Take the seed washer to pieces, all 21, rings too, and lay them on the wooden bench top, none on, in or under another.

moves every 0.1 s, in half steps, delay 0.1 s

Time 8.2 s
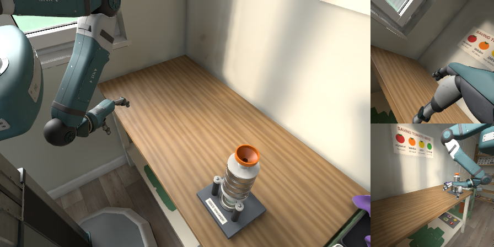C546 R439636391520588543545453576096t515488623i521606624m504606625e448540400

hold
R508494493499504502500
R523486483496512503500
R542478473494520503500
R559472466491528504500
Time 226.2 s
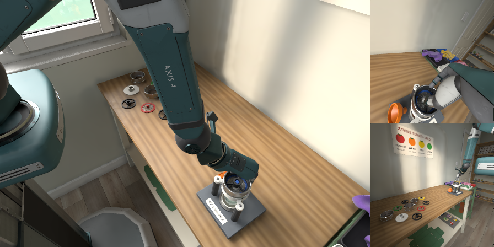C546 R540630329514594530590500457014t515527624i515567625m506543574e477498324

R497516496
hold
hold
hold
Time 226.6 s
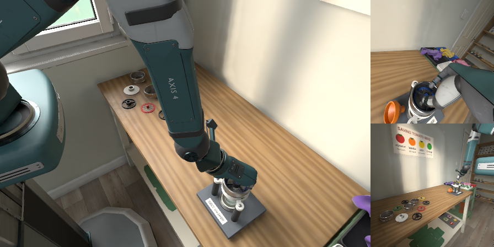C546 R539634328515594529590500456014t515527624i515567625m506543574e479501324

R500502500
R500506500
R501510503
R501512503
R501510503
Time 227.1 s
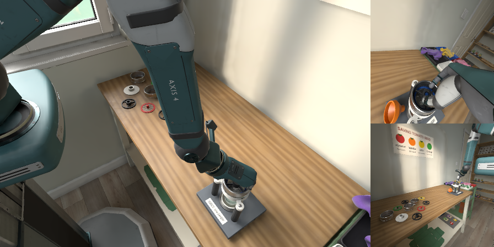C546 R540635328515594529590500456014t515527624i515567625m506543574e480502324

R500510500
R500510500
R500510500
R500510500
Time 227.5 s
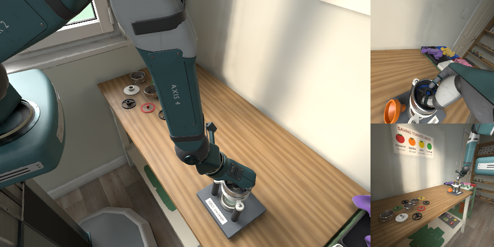C546 R540637328515594529590500456014t515527624i515567625m506543574e481504324

R500510500
hold
R500504500
hold
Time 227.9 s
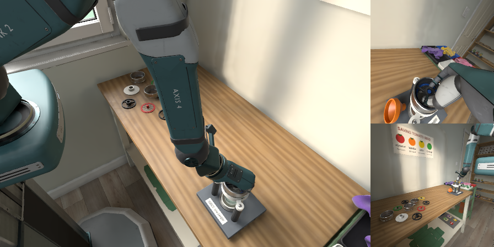C546 R540639329515594529590500456014t515527624i515567625m506543574e482505324

hold
Rt500503500i500497500
Rt500506500i500495500
Ri500495500
Rt500503500i501494500
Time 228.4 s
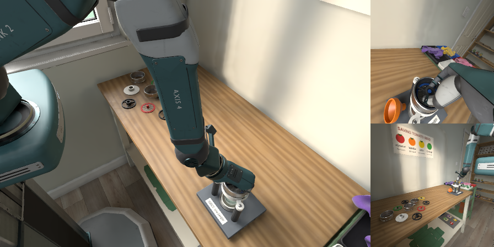C546 R540639329515594529590500456011t515529625i515565626m506543574e482506324

R500500500t500504499i500496499
Rt500508497i501492497m500500498
Rt501510497i502491497m500500497
Rt501507498i501493498m500500497
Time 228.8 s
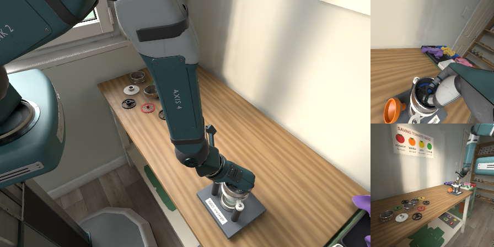C546 R540639329515594529590500456008t515530624i515563625m506544573e482506324

Rt501505499i501496499m500500497
Rt501504499i500497499m500500497
Rm500500497
Ri500496499
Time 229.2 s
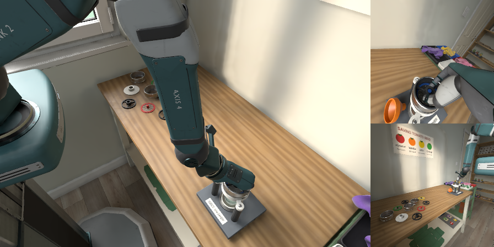C546 R540639329515594529590500456009t515530624i516564625m506544569e482506324

hold
hold
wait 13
R500498500
R500494500
